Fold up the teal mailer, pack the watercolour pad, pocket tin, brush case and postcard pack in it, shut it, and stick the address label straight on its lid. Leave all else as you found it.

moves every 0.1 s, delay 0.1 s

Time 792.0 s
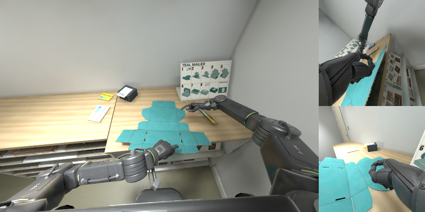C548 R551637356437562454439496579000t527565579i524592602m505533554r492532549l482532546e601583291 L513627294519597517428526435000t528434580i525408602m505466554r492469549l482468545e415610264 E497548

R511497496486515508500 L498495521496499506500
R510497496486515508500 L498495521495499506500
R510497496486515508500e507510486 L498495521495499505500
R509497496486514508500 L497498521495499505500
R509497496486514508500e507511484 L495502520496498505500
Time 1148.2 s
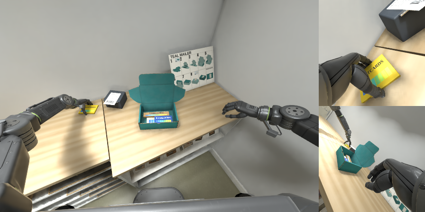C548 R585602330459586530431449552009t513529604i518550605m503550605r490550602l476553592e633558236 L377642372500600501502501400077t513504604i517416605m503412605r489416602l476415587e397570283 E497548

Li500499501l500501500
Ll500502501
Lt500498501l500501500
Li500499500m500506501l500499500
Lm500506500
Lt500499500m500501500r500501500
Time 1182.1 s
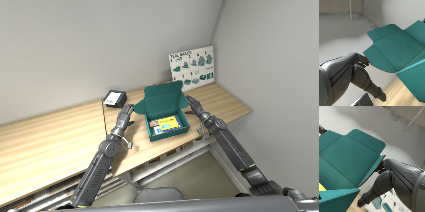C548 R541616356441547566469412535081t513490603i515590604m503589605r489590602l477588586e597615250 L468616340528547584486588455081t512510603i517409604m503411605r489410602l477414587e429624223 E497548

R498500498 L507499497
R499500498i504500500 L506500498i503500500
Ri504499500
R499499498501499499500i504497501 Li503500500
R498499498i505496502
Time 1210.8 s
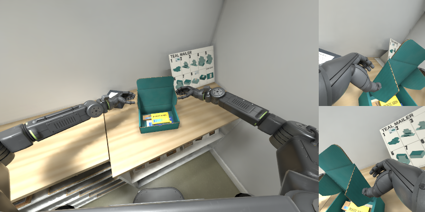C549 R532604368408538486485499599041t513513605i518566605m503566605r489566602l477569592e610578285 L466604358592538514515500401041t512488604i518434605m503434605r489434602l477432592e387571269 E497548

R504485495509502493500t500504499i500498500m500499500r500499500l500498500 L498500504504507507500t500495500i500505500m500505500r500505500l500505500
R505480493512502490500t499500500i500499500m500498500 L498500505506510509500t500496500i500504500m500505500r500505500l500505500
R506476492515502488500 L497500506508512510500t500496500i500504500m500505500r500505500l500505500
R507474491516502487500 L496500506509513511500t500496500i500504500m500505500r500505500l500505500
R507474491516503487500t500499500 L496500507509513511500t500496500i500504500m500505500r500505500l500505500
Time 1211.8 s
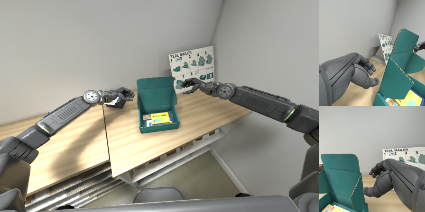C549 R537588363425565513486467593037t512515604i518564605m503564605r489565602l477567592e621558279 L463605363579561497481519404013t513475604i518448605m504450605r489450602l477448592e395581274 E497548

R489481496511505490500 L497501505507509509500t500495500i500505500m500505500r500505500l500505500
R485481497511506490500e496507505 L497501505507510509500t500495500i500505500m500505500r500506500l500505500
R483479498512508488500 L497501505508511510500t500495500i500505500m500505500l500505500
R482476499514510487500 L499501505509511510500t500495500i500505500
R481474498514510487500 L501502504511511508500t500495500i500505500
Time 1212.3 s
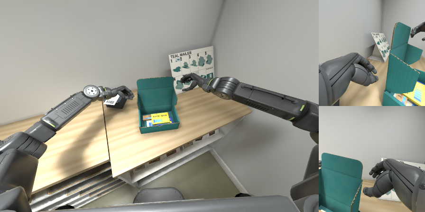C549 R532580363439573529487454588037t512515604i518564605m503564605r489565602l477567592e619559281 L462607366569572493464525410000t513468605i518455606m504458606r489457602l477456592e398581278 E497548

R480475498515510487500 L504504503513511504500t500495500
R479475498514510487500 L507506502515511501500t500494498i499504499m500502499
R479476499514510487500 L509507501516511499500t502483493i499510496m500505498
R479475500514510487500 L510507501516510498500t502481491i499512495m500505497
R476478500513509487500 L510507500516510497500t504472485i498517492m501507496
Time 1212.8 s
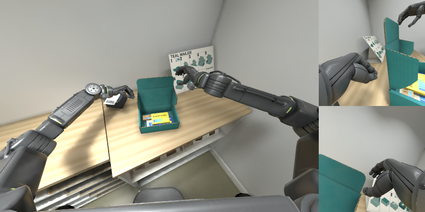C549 R525571363456575549490441580037t512515604i518564605m503564605r489565602l477567592e613560289 L464609367566575496452539422000t512463604i518458606m503459605r489458602l477456592e403586280 E497548

R472481500511509488500e469496531 L510506500516510497500t502484493i498510496m501504498
R463488498508508489500 L510507500517510497500t503485493i496509496m501504498
R455494498505508491500 L510507500517510497500t503487494e519511507
R449498497503507492500 L510507500516510497500t502489495i497508497m500504498
R447499497502507492500 L510506500516511497500t505479488i499514493m500508496
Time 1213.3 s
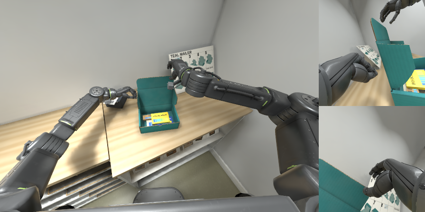C549 R510566364475574563489433574037t512515604i518564605m503564605r489565602l477567592e597559302 L468612368569572504443559442000t510459602i516460605m504458606r489458602l477456592e410592282 E497548

R447501497502506492500e439491531 L511506500515510497500t506478488i500514493
R445502497501506493500 L511505500515510497500t505482490i499512494m500507496
R454508498499505493500e445435519 L513504499511507498500t505481489m501507496
R466517499495504494500e455435512 L516501498507504499500t505479488i498512494m502508496
R482523501493503495500e469447505 L517500496t503494498i498504499m502503499
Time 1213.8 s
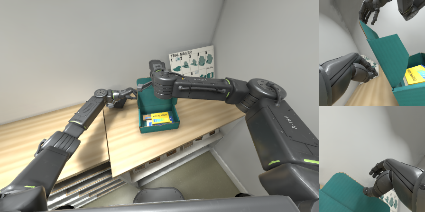C549 R490569363488576564488435575037t512515604i518564605m503564605r489565602l477567592e575546312 L474614368573568508439569461000t512457601i519462604m503458605r489458602l477456592e417594285 E497548

R494526501491502497500e481472501 L515499496t503491496i498505498m501504498
R499521500492501498500 L512499497t505477486i498514493m499509495
Lt504481489i498512494m500508495
R501505499 Lt504489494i499508496m501505497
Lt504491496i499507497
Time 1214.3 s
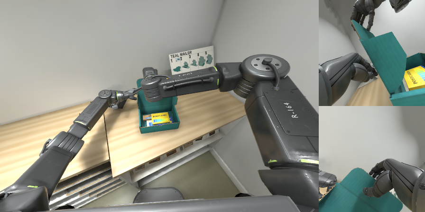C549 R488576364491582557487442581037t512515604i518564605m503564605r489565602l477567592e570539312 L477614368573568509439570462000t511456601i518461604m503458605r489458602l477456592e418595285 E497548

Lt505481489i498512494m501508496
R501499499 Lt505478486i497514492m501509495
L501499499t504483490i498512494m501507496
Lt505484491
R502499500 L502499499t505480487i498513493m501509495
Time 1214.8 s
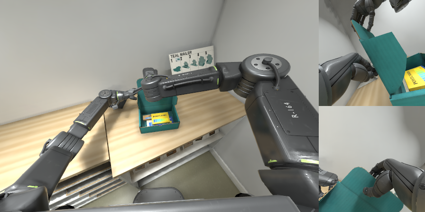C549 R488577364491582557487442581037t512515604i518564605m503564605r489565602l477567592e570539312 L477614368573568509439570462000t512455601i519461604m503458605r489458602l477456592e418595285 E497548

Re500497500 L502499499m501509495
hold
hold
R501500499 Li498514493
hold
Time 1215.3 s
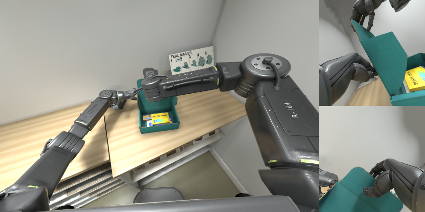C549 R489577364491582557487442581037t512515604i518564605m503564605r489565602l477567592e570539312 L478614368573568509439570462000t512454600i518461604m504458605r489458602l477456592e419595285 E497548

hold
R502500498499496507500
R504500498498491513500
R506500498497488518500 Lt505482488
R506500498497487518500
R505501498498490514500
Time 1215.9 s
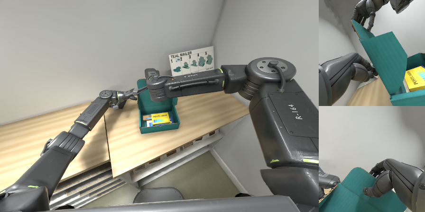C549 R489577364476581554488443581037t512515604i518564605m503564605r489565602l477567592e579543311 L478614368573568509439570462000t512454600i518461604m504458605r489458602l477456592e419595285 E497548

hold
hold
hold
R500499499
hold
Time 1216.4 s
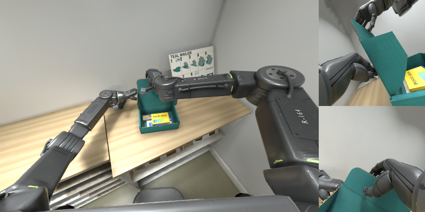C549 R489578364464579550487443581037t512515604i518564605m503564605r489565602l477567592e582545310 L478614368573568509439570462000t512454600i518461604m504458605r489458602l477456592e419595285 E497548

R501499499t500505500i500495500m500495500r500495500l500497500
hold
Ri500495500m500495500r500495500l500496500
Rt500504500i500495500m500495500r500495500l500497500
Rt500503500i500495500m500495500r500495500l500496500
Rt500503500i500495500m500495500r500495500l500496500
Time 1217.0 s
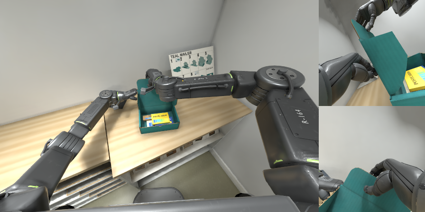C549 R489578364464579550487443581023t513520604i518556605m503556605r489557602l477562592e582545310 L478614368573568509439570462000t512454600i518461604m504458605r489458602l477456592e419595285 E497548

Rt500504500i500495500m500495500r500495500l500496500
Rt500504500i500495500m500495500r500495500l500495500
Rt500504500i500495500m500495500r500495500l500495500
Rt500504500i500494500m500495500r500495500l500494500
Rt500504500i500494500m500495500r500495500l500494500
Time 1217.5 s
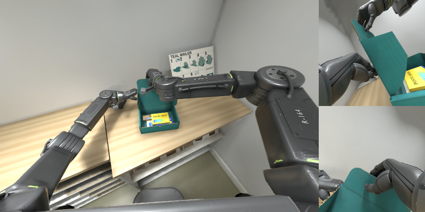C549 R489578364464579550487443581011t513526604i518549606m503549605r489550602l477554592e582545310 L478614368573568509439570462000t512454600i518461604m504458605r489458602l477456592e419595285 E497548

Rt500504500i500494500m500495500r500494500l500494500
Rt500504500i500495500m500495500r500494500l500494500
Rt500505498i500495498m500499499r500494500l500492500
Rt502517494i499489495m500497498l500493500
Rt503528486i498483491m500495496
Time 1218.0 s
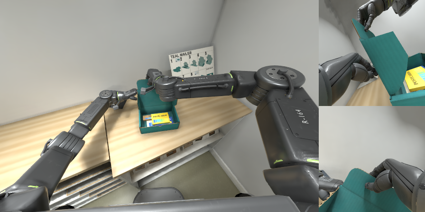C549 R489577364464579550487443581005t513527605i518545606m503544605r489542603l477545592e582545310 L478614368573568509439570462000t512454600i518461604m504458605r489458602l477456592e419595285 E497548

Rt504531484i499485492m500494496l501497499
Rt504530485i498487494r500499500l502496498
Ri497486493m501496498
Rt503527486i499485493m501495498r500498500l501498499
Ri497484492l500499500
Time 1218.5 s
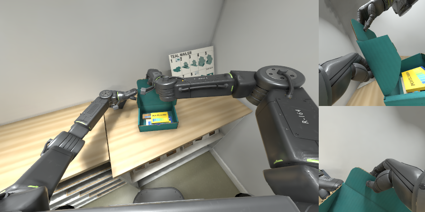C549 R489578364464579550487443581000t514532603i519543605m503542603r489540603l477542591e582545310 L478614368573568509439570462000t512454600i518461604m504458605r489458602l477456592e418595285 E497548

hold
Rr501497498
hold
hold
Rr501496498l501498499
hold
R500498498
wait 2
R501500495502501500500 L500499499501501501500
R502501492504502501500 L501499499502502502500
R502502489505502501500e500504500 L501499499502503503500
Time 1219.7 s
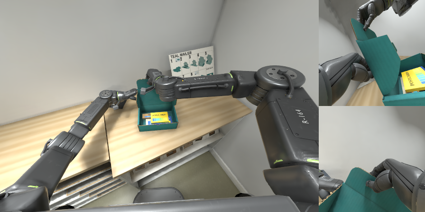C549 R489578363464579551487442581000t514532603i518543605m504542603r489539602l477541592e582546310 L478614368572569509439569462000t512454600i518461604m504458605r489458602l477456592e419595285 E497548

R502502488506502501500t502527486m500494497 L501500499502503503500
R502503487506502501500 L501500499502503503500
R502503487506503501500 L501499499503503503500
R501504487506503501500 L501499499503503503500
R501504487506503500500 L501498499502503503500
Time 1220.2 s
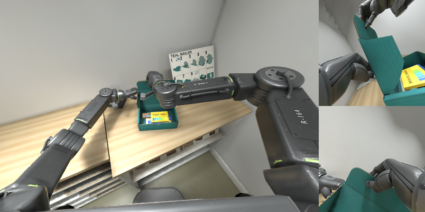C549 R490578358465573558491435576000t513532603i518543605m502541603r489539602l477542592e582547310 L478614368570571508434568468000t512454600i518461604m504458605r489458602l477456592e419593287 E497548

R501506487507502501500 L501498499502502503500
R501508487508501501500 L501498499502501503500
R501510487509501501500 L501499498502500503500
R501510487510500501500 L501499498502500503500
R501512487510500501500t502526487i498485493m502493496r501495497e501529498
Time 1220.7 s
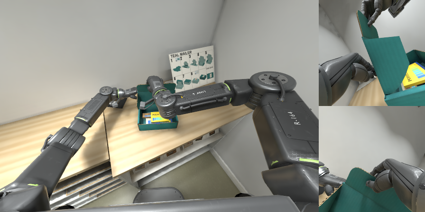C548 R490579354465567566492428569000t513532603i518543605m502542603r489540603l477542592e582551310 L478613368567574509431566471000t512454600i518461604m504458605r489458602l477456592e419592288 E497548

R501513488510500501500e504545494 L501499499502500502500
R502514489509501502500e505553491 L501499499502500502500
R502513489509501502500e504551489 L501499499502501502500
R502511493t503526486i498484492m500495497r502495498 L500499500501501502500
R501509498504501501500
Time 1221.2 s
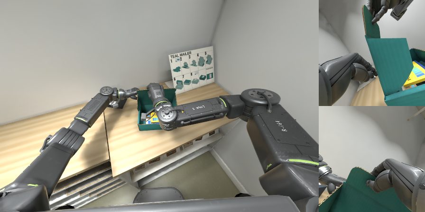C548 R491582349464557574493419559000t513533603i518543605m504542604r488540602l477543592e584568308 L478614368565575510429565473000t512454600i518461604m504458605r489458602l477456592e418592288 E497548

hold
hold
hold
hold
hold
hold
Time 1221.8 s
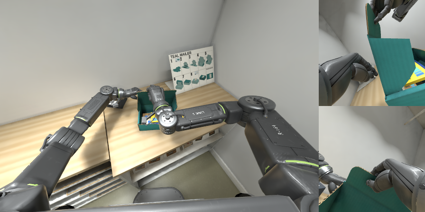C548 R491583349464555576493418556000t514534602i519544605m504543604r489541603l477543592e584570308 L478614369564576510428564473000t512454600i518461604m504458605r489458602l477456592e419592289 E497548

L499501501
hold
hold
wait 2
R501508501505499502500t502524487i497483491m500493497r502493497e502517495 L501500498501500501500
R501510498511498503500e504528489 L501500496502501503500
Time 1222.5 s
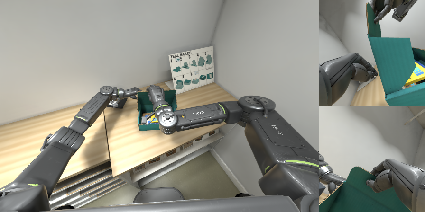C548 R491583348463552577494416554000t514534602i518544605m503543604r489541603l477543592e584570307 L478614369564576510428564473000t512454600i518461604m504458605r489458602l477456592e419592289 E497548

R502513496515497504500e506536485 L502500495503501504500
R502512494517497505500t502525487m501494497r501495497l500498499e505537482 L502499495503501504500
R503514492517498504500e504537482 L502499495503501504500
R502516492516499503500e501536481
R502517493515500502500e499535481 L502499498501501502500
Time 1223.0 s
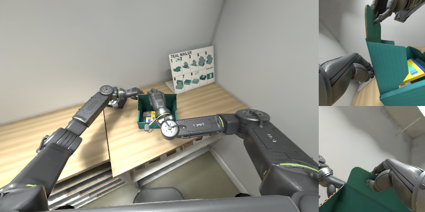C548 R492586345458533585496406534000t514535602i518545605m502543604r490540602l477542592e586584301 L478614367560579513424561477000t512453600i518461604m504458605r489458602l477456592e417592287 E497548

R502518495514500502500r500496498l500499500e498532481 L502500499501501502500
R502515498510500502500
R502512501
hold
hold
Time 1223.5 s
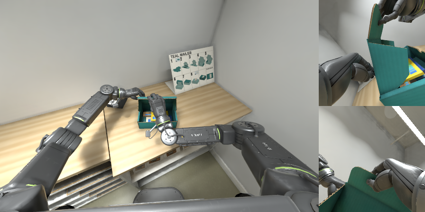C548 R492589344458522588497403524000t515536602i518545606m502544605r489542603l477543592e586592297 L479614367559580513423560478000t512454600i518461604m504458605r489458602l477456592e417591288 E497548

hold
Rt502522488m502493496r502493497l501497499
R501507504501501501500
R501510503503501501500e497510495
R501513501505501501500
R500515501506501501500e494517490
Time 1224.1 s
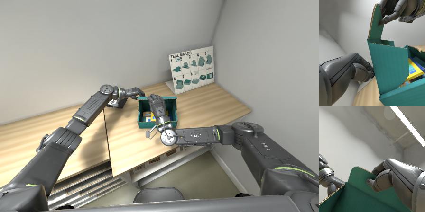C548 R492590343458520588498402521000t515536602i518545606m504544605r489542603l477543592e586594296 L478614368559580513423560478000t512454600i518461604m504458605r489458602l477456592e417591288 E497548

R500516501507501501500
R499516502507501502500e492517489
R499517502508501502500 Li498515492m501512495r500504500l500504500
R499517502508501501500e492516490
R499517502507501501500
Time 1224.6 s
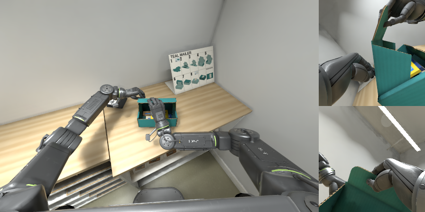C548 R491594342459509591499400510000t515536602i518545605m504544605r489542603l477544592e583599292 L478614368559580513423560478000t511454600i518461604m503459605r489459603l477458592e417591288 E497548

R500516503507501501500e492514491 Lt505486492i499512494m502509495
R500515503507500501500 Lt504491496i499509496m502507497
R500515502508500501500e492513491 Lt503497499i500506498m502505498
R500513501507500501500 Lt503502501i500503498m502504498
Lt502503502i500503499m501504498
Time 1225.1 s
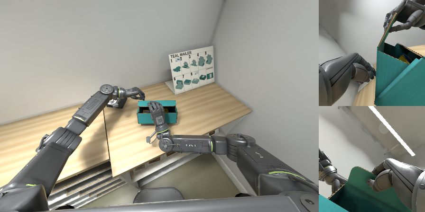C548 R491598341459499591499400499000t515536602i518545605m504544604r489542603l477544592e582604288 L478613367559580513423560478000t512455601i518460605m503460606r489462602l477460592e417591288 E497548

Lt502502501i499503499
hold
hold
hold
hold
hold
hold
hold
hold
hold
hold
hold
hold
Rr501495497
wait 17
Rt501523487r501495498
hold
hold
hold
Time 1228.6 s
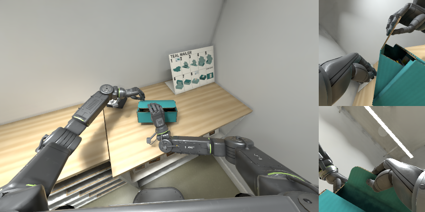C548 R491600341458497591499400496000t515536602i517545605m504544604r489542603l477544592e581604287 L478613367559580513423560478000t512456601i518460605m503460606r489462602l477460592e416591287 E497548

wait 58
Rt500524486m500494497r502494498
hold
hold
Rr501495498
hold
hold
hold
hold
hold
hold
hold
hold
hold
hold
hold
hold
hold
hold
hold
hold
hold
hold
hold
hold
hold
hold
hold
hold
hold
hold
hold
hold
hold
hold
hold
hold
hold
hold
hold
hold
hold
hold
hold
hold
hold
Rr502494497l500498499
hold
hold
hold
hold
hold
hold
hold
hold
hold
hold
hold
hold
hold
hold
hold
hold
hold
hold
hold
hold
hold
hold
Rl502498499
hold
hold
hold
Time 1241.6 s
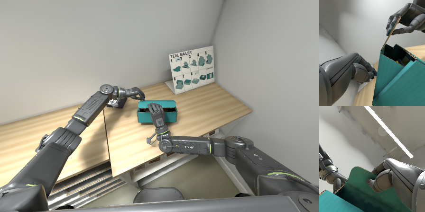C548 R491600341459497591499400496000t515536602i517545605m503544604r489541604l477545592e581604287 L478613367559580513423560478000t512456601i518460605m503460606r489462602l477460592e416591287 E497548

Rl500499500
hold
hold
hold
hold
hold
hold
hold
hold
hold
hold
hold
hold
hold
hold
hold
hold
hold
hold
hold
hold
hold
Rt501524487r502493496l500498499
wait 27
Rt502524486r501494497l501499500
hold
hold
hold
hold
hold
hold
hold
hold
hold
hold
hold
hold
hold
hold
hold
hold
hold
hold
Rl499498499
hold
hold
hold
hold
hold
hold
hold
hold
Rl501499500
hold
hold
hold
hold
hold
hold
hold
hold
hold
hold
hold
hold
hold
hold
hold
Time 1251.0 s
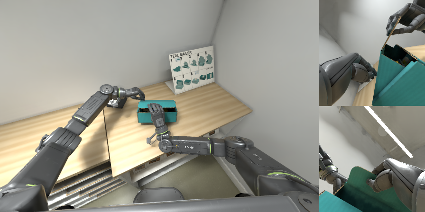C548 R491600341459497591499400496000t515536602i517545605m503544604r489542603l477545592e581604287 L478613367559580513423560478000t512456601i518460605m503460606r489462602l477460592e416591287 E497548

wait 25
R500500502e498503497 L501500499
R500499501
R501498500e499506493 L501499500
R501497499499500501500 L500499501
R501497499e500508491
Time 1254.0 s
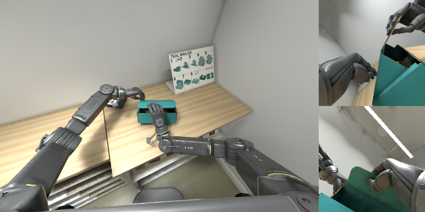C548 R491599340459498591499400497000t515536602i517545605m503544604r489542603l477545592e581606285 L478613368559580513423560478000t512456601i518460605m503460606r489462602l477460592e417591288 E497548

R501497499i499481491r501495497l499499500 L500500501
R500497499e499508491 L500500501
R501497498500501501500 L501500502
R501496497499501501500 L502500503500499501500
R500495497r501496498l501498500 L503500504500499502500
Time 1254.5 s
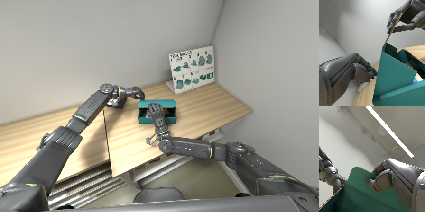C549 R491598340459499591499400499000t515536602i517545605m503544604r489542603l476544592e582608282 L479613368559580513423560477000t512456601i518460605m503460606r489462602l477460592e417591288 E497548

R500494497499500500500 L504499505500499503500t501507503i499499500m500499499r500497500l500498500
R500494498499500500500 L504499506t501506503r500496500l500496500
R501494498499500501500 L504500506500499503500
R501495499499500501500 L504501507500499503500t502503502i500501500m501501499
R500495499499500501500 L504501507501499503500t502503501
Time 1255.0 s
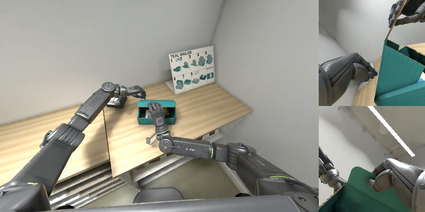C549 R491597339459501591499400501000t515536602i516545605m504544604r489541603l476544593e582608281 L480614371556582513421557476000t511456602i518459605m503459606r489458602l477457592e420589290 E497548

R500494499499500501500l502498499 L504501507501499503500
R500494498499500501500 L505501506500499503500t501505502m500501499
R501494498498500500500 L504501507500499503500t501503501i499503499m500502499
R501494498 L504501507500499503500t501501501
R500494498499501501500r500497498l500499500 L505501507500499503500t502502501
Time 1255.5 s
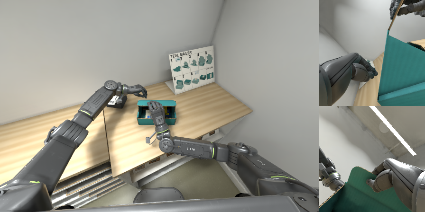C549 R491595339458504591499400504000t515536602i516545605m504544604r489541603l477543592e583608281 L481615375552584514420554475000t512456601i518459605m503459606r489458602l477456592e423587293 E497548

R500495499499501501500 L505501506500499503500t502501501
R500495499 L505501506500499503500t502503501i499502499
R500495499499500500500 L505500506500499503500
R500495499498500500500r501498499l502498499 L504501506500499503500
L503500504t502498499i499504498m501502498
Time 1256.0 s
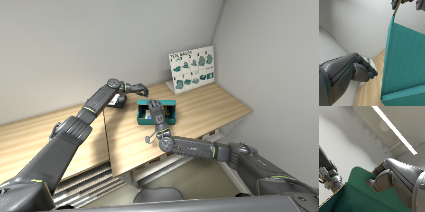C549 R491593339459507591499400507000t515536602i516545605m504544604r489542602l476543592e583608281 L483616378548586514418550474000t511457602i518460605m503459606r489458602l477456592e426585296 E497548

R500497498 Lt503495498i499505498m501503498
Rl500499500 Lt503493497i499507497m501504497
Lt503489495i499509496m500505497
hold
R501499499501500501500 Lt502494497i499506497m500504498
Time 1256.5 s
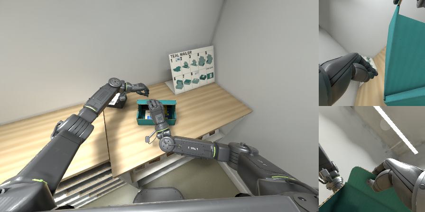C549 R491593339459508591499400508000t515536602i516545605m504544604r489542603l476543592e583608281 L483616379548587514417550474000t512455601i519462604m502459605r489458602l477456592e427584296 E497548

Lt502497499i498503498m501503498
Lt502499500i498502499m501502499
Lt505481488i497512494m502508495
Lt505480487i498514493
Lt504482489i498513493
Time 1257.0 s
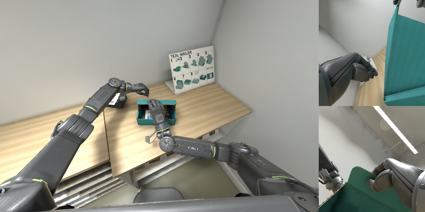C549 R491593339459507591499400507000t515536602i516545605m504544604r489542603l476543592e584608281 L483616379548587514417550474000t513454600i518461604m506459605r489458602l477456592e427584296 E497548

Rt501524486r500499500l502498499 L500498497t504481488i497514493
hold
hold
Lt501491495i498509496m498505497
Rr500498499l501500500 L501499498m498505498
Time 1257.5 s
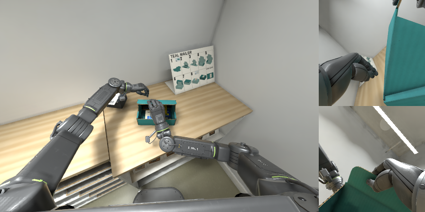C549 R491593339459507591499400507000t515536602i516545605m504544604r489542603l477543592e584608281 L483615378548587514417550474000t513454600i520461605m505459605r489458602l477456592e427585296 E497548

Lt501492496i497508497
Lt501495498i496504498m500504498
Lt501499500i496503499m500503499
Lt502501501i498503499m500501499
Lt502502501i499502499
Lt502501501i499503499m501501499
Lt502499500m501502499
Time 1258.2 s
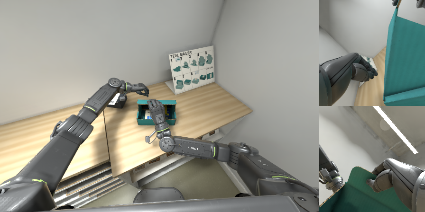C549 R491593339459507591499400507000t515536602i516545605m504544604r488542603l477543592e583608281 L483616378548587514417550474000t511455601i518460605m503459605r489458602l477456592e427585296 E497548

Ri499480490r500499500l499499500 Lt502498499i499505498
Lt502497499
Lt502497498m501503498
Ri498481491l501498499 Lt503494497i499507497m501504498
hold
Lt503492496i499508496
Lt503488493i498510495m501506497
Lt504486492i498511495
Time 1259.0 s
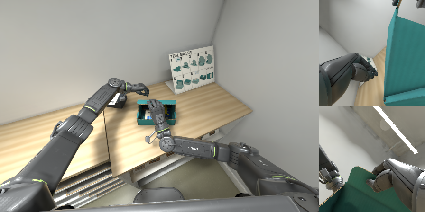C549 R491593339459507591499400507000t515536602i518545606m504543604r488542603l476543592e583608281 L483615378548587514417550474000t512454600i519462604m504459605r489458602l477456592e427585296 E497548

Lt504481488i497512493m501508495
Lt501495498i497504498m500504498
Lt502494497i498506497
R500499498 Lt503483489i498511494m499507496l499499500
R500500497 L501499499500501501500t502497498i500499500m500496500r499491501l498491502
